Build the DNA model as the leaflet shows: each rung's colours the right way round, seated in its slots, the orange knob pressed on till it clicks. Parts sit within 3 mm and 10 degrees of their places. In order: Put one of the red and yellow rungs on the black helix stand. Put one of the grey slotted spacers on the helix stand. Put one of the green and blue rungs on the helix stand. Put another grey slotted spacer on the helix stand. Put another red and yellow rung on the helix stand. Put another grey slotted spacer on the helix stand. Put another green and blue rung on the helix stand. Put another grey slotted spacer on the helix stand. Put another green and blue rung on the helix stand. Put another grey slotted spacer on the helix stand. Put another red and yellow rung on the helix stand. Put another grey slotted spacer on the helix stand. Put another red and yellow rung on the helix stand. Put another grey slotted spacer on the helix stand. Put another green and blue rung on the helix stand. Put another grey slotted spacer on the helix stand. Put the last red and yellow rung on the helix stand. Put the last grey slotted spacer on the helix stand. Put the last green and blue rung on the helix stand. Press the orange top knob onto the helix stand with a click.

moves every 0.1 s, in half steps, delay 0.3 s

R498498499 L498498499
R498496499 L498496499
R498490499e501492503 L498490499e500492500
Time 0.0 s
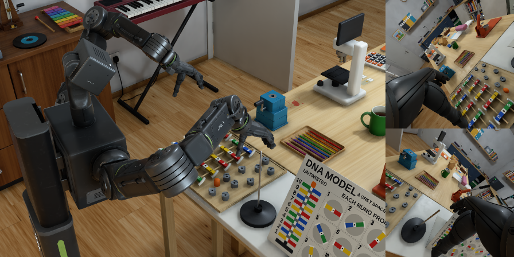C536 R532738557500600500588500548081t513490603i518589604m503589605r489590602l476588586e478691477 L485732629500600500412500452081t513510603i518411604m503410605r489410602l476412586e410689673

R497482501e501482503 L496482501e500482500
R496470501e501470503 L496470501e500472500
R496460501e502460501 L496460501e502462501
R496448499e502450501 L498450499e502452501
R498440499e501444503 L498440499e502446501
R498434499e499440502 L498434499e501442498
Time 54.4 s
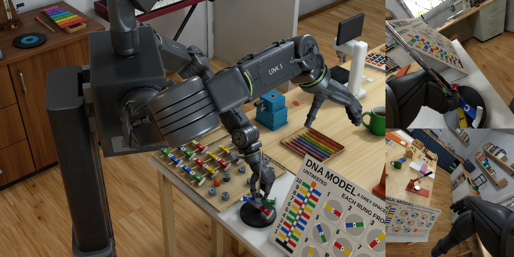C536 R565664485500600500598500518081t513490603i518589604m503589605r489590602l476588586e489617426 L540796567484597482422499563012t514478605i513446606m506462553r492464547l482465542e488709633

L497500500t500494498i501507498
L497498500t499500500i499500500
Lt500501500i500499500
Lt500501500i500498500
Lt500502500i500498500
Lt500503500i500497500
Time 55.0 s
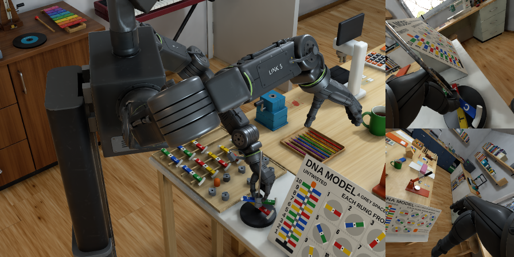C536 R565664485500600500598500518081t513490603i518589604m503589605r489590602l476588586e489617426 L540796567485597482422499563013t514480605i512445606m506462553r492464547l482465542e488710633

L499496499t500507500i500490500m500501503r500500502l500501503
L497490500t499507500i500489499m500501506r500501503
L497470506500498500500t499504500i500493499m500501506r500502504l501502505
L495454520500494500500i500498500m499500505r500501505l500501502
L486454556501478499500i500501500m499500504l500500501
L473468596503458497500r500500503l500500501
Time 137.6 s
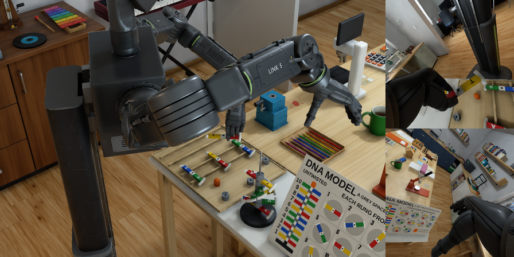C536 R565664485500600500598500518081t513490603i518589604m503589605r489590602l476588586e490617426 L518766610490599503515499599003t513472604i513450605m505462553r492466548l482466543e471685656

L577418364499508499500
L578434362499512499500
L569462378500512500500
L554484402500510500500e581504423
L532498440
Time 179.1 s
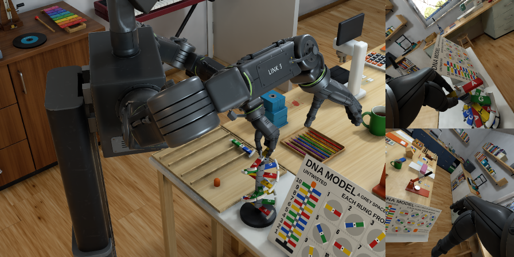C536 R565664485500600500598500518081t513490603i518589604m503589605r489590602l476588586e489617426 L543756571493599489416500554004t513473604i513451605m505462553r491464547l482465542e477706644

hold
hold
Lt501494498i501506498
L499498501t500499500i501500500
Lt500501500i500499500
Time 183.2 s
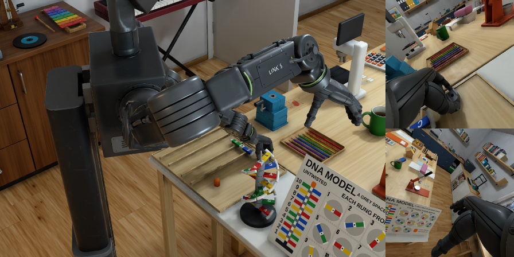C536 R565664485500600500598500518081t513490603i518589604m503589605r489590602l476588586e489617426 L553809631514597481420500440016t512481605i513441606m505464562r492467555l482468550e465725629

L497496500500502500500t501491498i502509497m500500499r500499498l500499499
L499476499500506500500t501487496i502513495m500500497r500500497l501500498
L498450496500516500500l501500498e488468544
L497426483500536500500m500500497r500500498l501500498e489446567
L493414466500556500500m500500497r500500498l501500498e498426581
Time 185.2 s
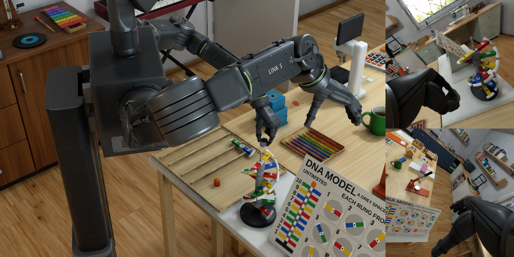C536 R565664485500600500598500518081t513490603i518589604m503589605r489590602l476588586e489617426 L546763597484597484430500571012t513479604i513446605m506462553r492466548l482466544e477690652

L484422416499582501500
L483434410499582501500
L482452406500580500500
L484472413500566500500
L484490427500550500500e561496442
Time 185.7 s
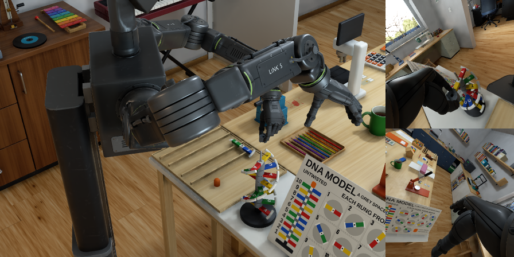C536 R565664485500600500598500518081t513490603i518589604m503589605r489590602l476588586e489617426 L543747581477597495478500598012t513479604i513446605m506462553r492466548l482466544e488688647

L489498454500530500500
L492500476
hold
hold
hold
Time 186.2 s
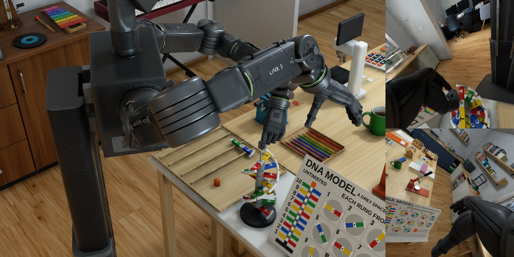C536 R566664484500600500598500518081t513490603i518589604m503589605r489590602l476588586e489617426 L541742567477597504515500599012t513479604i513446605m506462553r492466548l482466544e502687635

hold
L497502500499508501500
L494504500497514500500e512494490
L494506500
L496508499e511486494
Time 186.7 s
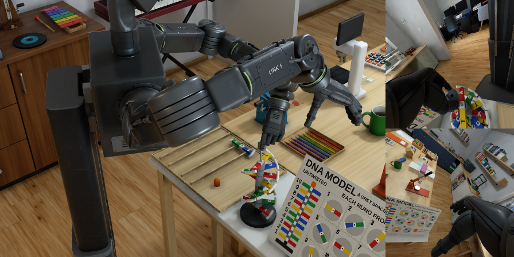C536 R565664485500600500598500518081t513490603i518589604m503589605r489590602l476588586e489617426 L541743566477597504517500598012t513479604i513446605m506462553r492466548l482466544e503687634

L497514500501504499500
L497520500
L497524500
L497528500500500500500
L497538500
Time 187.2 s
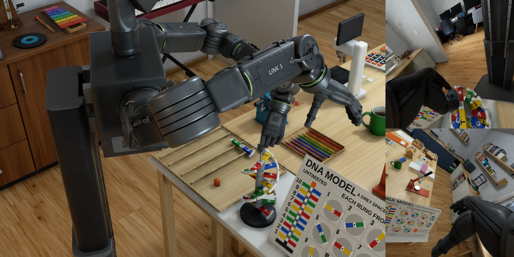C536 R565664485500600500598500518081t513490603i518589604m503589605r489590602l476588586e489617426 L540745566477597505524501597012t513479604i513446605m506462553r492466548l482466544e504685633

L496546502
L496544502
L499534501
L497520500
hold
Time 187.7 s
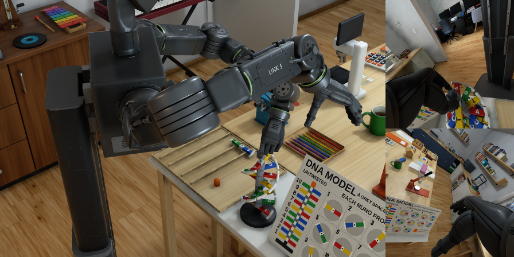C536 R565664485500600500598500518081t513490603i518589604m503589605r489590602l476588586e489617426 L540752566477597505524501597012t513479604i513446605m506462553r492466548l482466544e504688632

L497502500
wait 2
Lt500494499i501506499
L499496501t499500500i500501500
Lt500501500i500499500
Lt500501500i500499500
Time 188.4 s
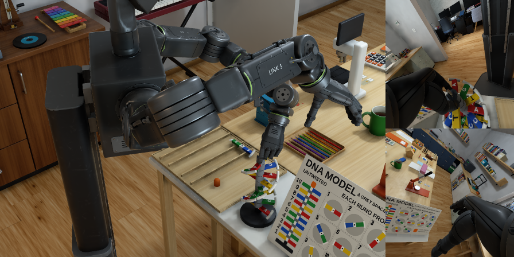C536 R565664485500600500598500518081t513490603i518589604m503589605r489590602l476588586e489617426 L540755566477597505524500597012t513479604i513446605m506462553r492466548l482466544e504691630

Lt500502500i500498500
Lt500503500i500497500
L497496500t500508500i500491500m500501504r500500502l500500501
L499490499t500506500i500491500m500501506r500501505l500501504
L504470493m500501506
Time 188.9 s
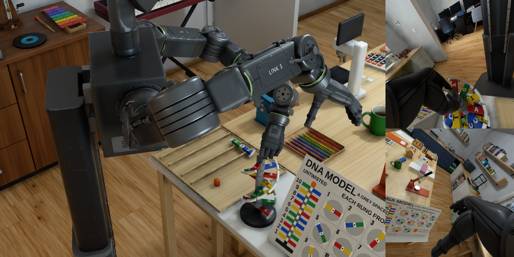C536 R565664485500600500598500518081t513490603i518589604m503589605r489590602l476588586e489617426 L540755566477597505524500597015t512481605i513444606m506462553r492466548l482466544e504691631

L514450485500496500500m500500505r500500502
L526450484500484500500m500500504r500500502l500500501
L537462491500468500500l500500501e506480503
L526480522500446500500l500500501e477482536
L507492556500430500500t500499500r500500502l501500501e444484571
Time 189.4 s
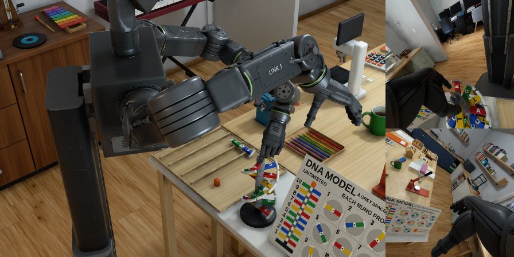C536 R565664485500600500598500518081t513490603i518589604m503589605r489590602l476588586e489617426 L541751565477597505524500597026t512488605i512434606m506464560r492467552l482467547e505689630

L490498584499420499500l501500501e418482593
L481500595499416499500l500500501
L480502600499416499500l500500501
L479504601500416500500
R499500499 L480512600500416500500
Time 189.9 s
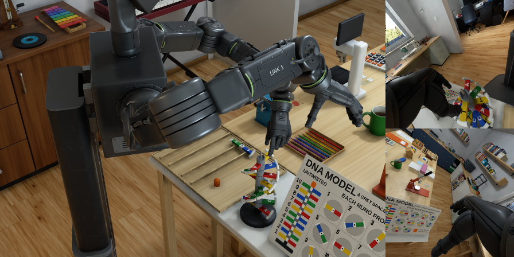C536 R566665484500600500598500518081t513490603i518589604m503589605r489590602l476588586e489617426 L545747570476597497488500599026t512488605i513434606m506464562r492467555l482467549e499685639

L479520598500416500500
L479534598499416499500
L477546597499416499500
L477560597500414500500
L476570595500414500500
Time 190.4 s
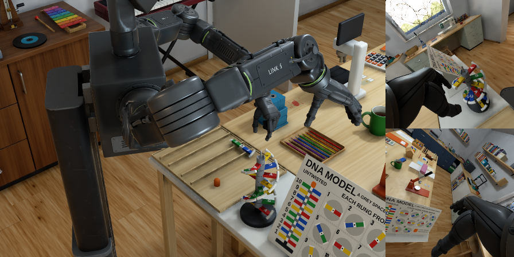C536 R565664485500600500598500518081t513490603i518589604m503589605r489590602l476588586e489617426 L542748588482597486439500579026t512487605i513434606m506464562r492467555l482467550e478681654

L476580598500416500500
L474588603501416499500
L475596611501416499500
L473604618501416499500
L472612625501418499500
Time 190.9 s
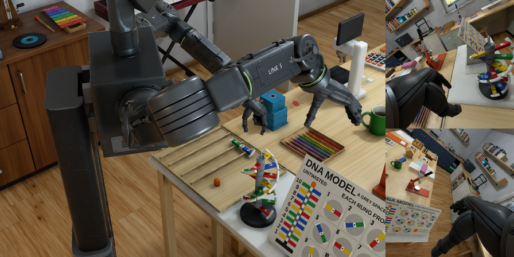C536 R565664485500600500598500518081t513490603i518589604m503589605r489590602l476588586e489617426 L538761609494597477403500526026t512487605i513434606m506464562r492467556l482467550e463682659

L471616630503422500500
L471620632504426498500
L471616627504434498500e491574463
L473602610503446500500e498566465
L478578587503458500500e505554469
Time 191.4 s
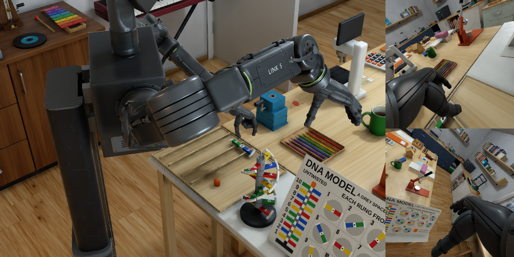C536 R565664485500600500598500518081t513490603i518589604m503589605r489590602l476588586e490617426 L534782633506597477404499470026t512487605i513434606m506464562r492467556l482467550e453693657

L487550554
L492526529
hold
hold
hold
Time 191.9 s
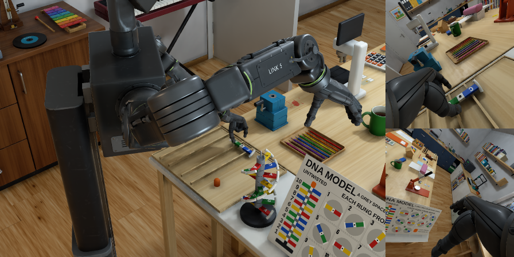C536 R565664485500600500598500518081t513490603i518589604m503589605r489590602l476588586e490617426 L530800653514597481420500440026t512487605i513434606m506464562r492467556l482467550e452705651

hold
L500514500t500495500i500506500
L501528501
L501536501500498500500t500495500i500507500
L501532499t500495500i500507500
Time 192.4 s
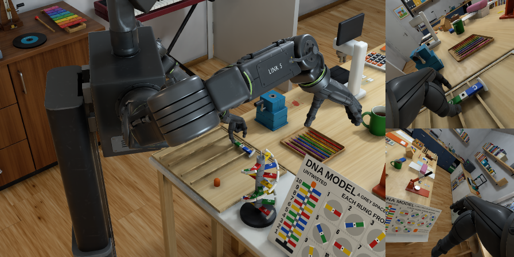C536 R565664485500600500598500518081t513490603i518589604m503589605r489590602l476588586e490617426 L530802655514597482422500438026t512487605i513434606m506464562r492467556l482467550e453706650

L500522500t500495500i500507500
L499514499t500495500i500507500
Lt500495500i501507500
L499504499t500495500i501507500
Lt500495500i501507500
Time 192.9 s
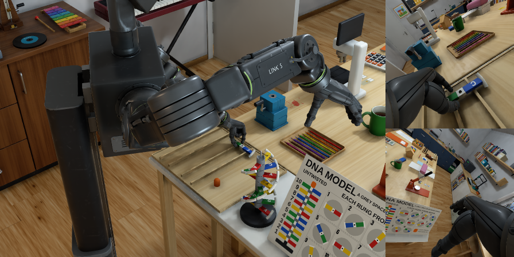C536 R566664485500600500598500518081t513490603i518589604m503589605r489590602l476588586e490617426 L530808655514597482422500437013t512480605i513445606m506464562r492467556l482467550e454710647

hold
Lt501495498i501507497
Lt501490497i502511496m500500498r500500498l500499498
Lt501486495i502513494m500500497l501500498
L499494499r500500497l501500498
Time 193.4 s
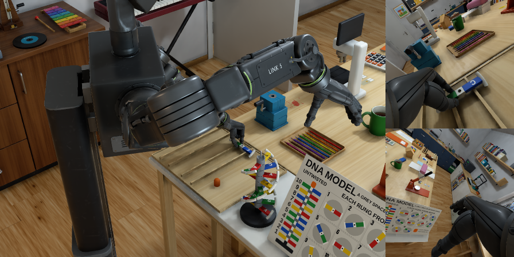C536 R565664485500600500598500518081t513490603i518589604m503589605r489590602l476588586e490617426 L530809655514597482422500437005t512475605i513452607m506464562r492467556l482467550e455711646

L499468499500502500500m500500497l501500498
L498438493500506500500t501488496r500500498l500500498
L502404466500512500500t502488497m500500497r500500498l500500498
L505382433500520500500
L509370401500526500500m500500497r500500498l500500498
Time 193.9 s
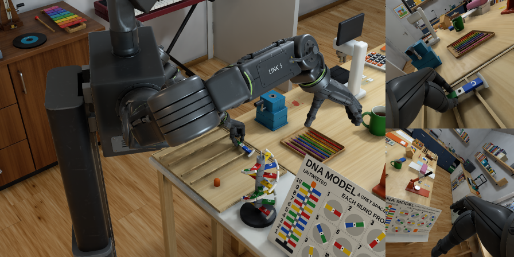C536 R566664485500600500598500518081t513490603i518589604m503589605r489590602l476588586e490617426 L530808655514597483422500437003t512474604i513453606m506463559r492467553l483467547e454711647

L511370381500528500500
L512370371499530501500t502487496m500500498r500500498l500499499e501438528
L513372367499530501500e508448521
L513374367499530501500e516460515
L516374367497530500500m500499499r499499499l500499499
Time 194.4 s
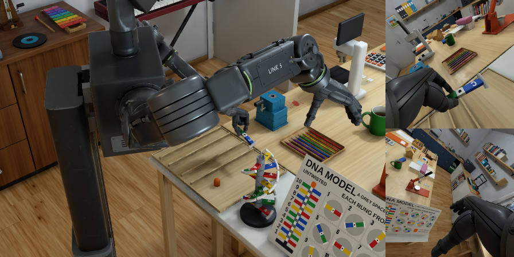C536 R565664485500600500598500518081t513490603i518589604m503589605r489590602l476588586e490617426 L532786643512598482415501447004t512475605i513453605m506463555r492467550l482467544e450696656

L516374367497532500500
L515374365497532500500
L516380361500532500500
L516390355500530500500m500500499r500499499
L517424345500530500500e594542462
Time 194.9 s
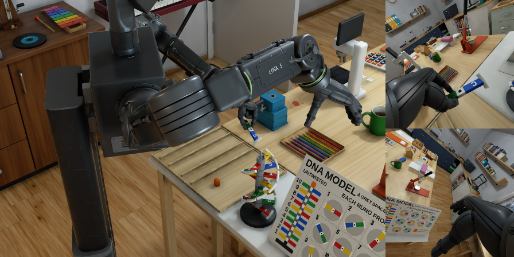C536 R565664485500600500598500518081t513490603i518589604m503589605r489590602l476588586e490617426 L536758614508598479406501467004t513474605i513453605m506462553r491466548l482465543e453689659

L517460340499528501500
L515492357499524501500
L512508385500518500500
L508510428499512499500
L502506463499506499500
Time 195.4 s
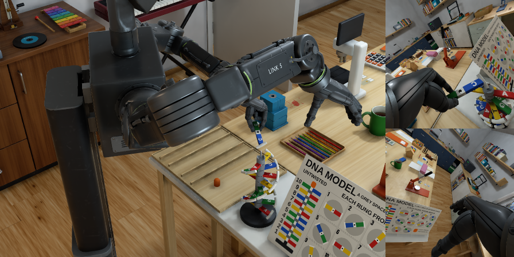C536 R565664485500600500598500518081t513490603i518589604m503589605r489590602l476588586e490617426 L539742584503598478401500487004t513474605i513453605m506462552r492465547l482465543e468695654

L498502487
hold
hold
hold
L499508499503498500500
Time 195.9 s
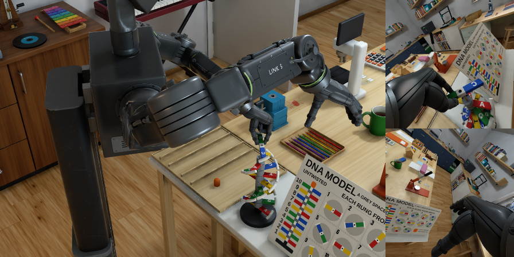C536 R566664485500600500598500518081t513490603i518589604m503589605r489590602l476588586e489617426 L541744572502598478400500493004t513474605i513453605m506462552r492465547l482465543e477702646

L497516497506496500500
L496522499
L496522499
L496516502
hold
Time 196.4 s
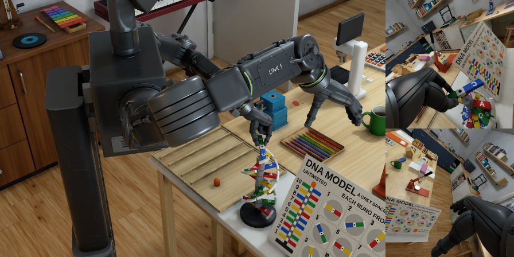C536 R566664485500600500598500518081t513490603i518589604m503589605r489590602l476588586e489617426 L541745572502598479400500492004t513474605i513453605m506462552r492465547l482465543e478703645

L499502501
hold
hold
L497506500
L497514500
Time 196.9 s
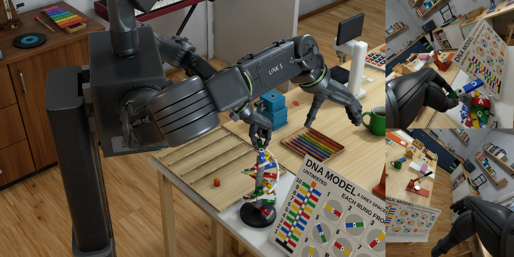C536 R565664485500600500598500518081t513490603i518589604m503589605r489590602l476588586e489617426 L541748572502598480400500492004t513474605i513453605m506462552r492465547l482465543e477704644

L497520500
L497522500
L497520500
L499520501
hold
